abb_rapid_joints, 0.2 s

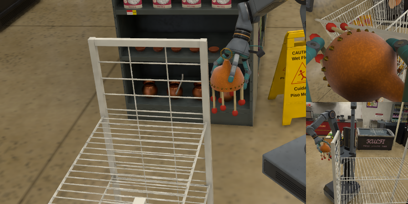R joints -3 12 114 12 87 -121, 390 164 66, -25 57 -79, 22 82 52, 112, tips 0 -68 147, 54 29 147, -55 29 147. Torso joints 530. Camera -867 1144 909, 77 -41 -50, -51 -85 -9
MoveAbsJ [-3.1,12.3,114.2,11.9,86.9,-121.3], vmax, fine, tool0;
g_MoveTo 111.7;
Set_thumb [0.0,-68.2,147.2];
Set_index [54.0,29.3,147.0];
Set_middle [-54.6,29.1,147.2];
Set_torso [530.0];

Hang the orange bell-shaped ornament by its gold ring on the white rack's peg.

MoveAbsJ [-4.4,23.0,102.7,10.9,88.0,-122.4], vmax, fine, tool0;
g_MoveTo 96.4;
Set_thumb [0.0,-59.3,148.2];
Set_index [46.8,25.0,147.7];
Set_middle [-47.7,23.6,147.9];
